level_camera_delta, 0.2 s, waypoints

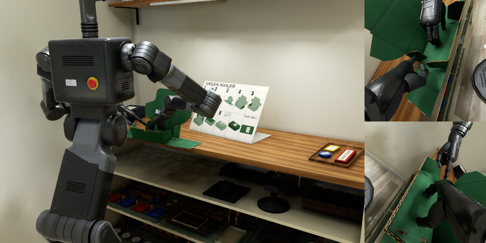R -134 530 1759, 6 99 9, -79 -1 62, 63, tips 14 7 124, 23 86 125, 7 84 125, -10 41 63, -21 39 57. L -313 511 1856, -9 100 -4, -97 -10 -22, 0, tips 37 -83 86, 19 -146 94, 5 -40 64, -9 -38 59, -21 -38 55. Base. Camera 1367, -1 25 97, 100 3 0

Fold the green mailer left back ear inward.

R503515496499500499496t501503501i500498501m500500500r500500501l500500501 L514504507513516498500t500500500i502498498m500500500r500500500l500500500
